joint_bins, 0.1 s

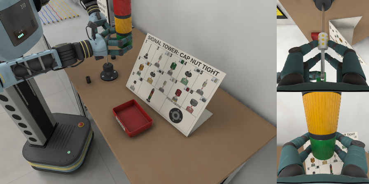R joints 97 60 -105 121 157 24 23, 583 -81 346, 80 61 0, 61 -80 0, 49, tips 18 -32 131, 19 33 131, -19 33 131, -19 -32 131. L joints 110 68 -109 135 -99 43 110, 443 102 230, 43 -53 -73, 78 63 0, 17, tips 18 17 131, 19 -17 131, -19 -6 129, -19 7 129. Torso joints 696. Base. Camera 724 -710 691, -10 71 -70, 99 14 0

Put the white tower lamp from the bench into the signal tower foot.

128 128 128 128 128 128 128 77 128 128 128 128 128 128 128 128 128 128 128 128 117 126 124 125 111 121 134 5 128 128 128 128 128 128 128 128 128 128 128 128 128 128 128 128
